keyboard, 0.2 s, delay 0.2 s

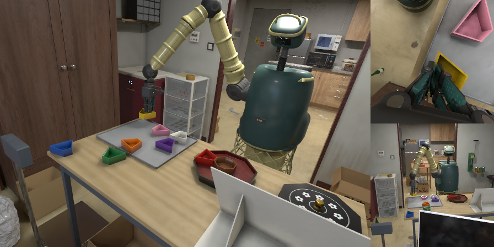R -180 469 1223, 0 100 0, -47 -1 -88, 2. Camera 565, 4 40 91, 100 -9 0

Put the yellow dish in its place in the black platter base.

> d27 r1 s35 q14 x2
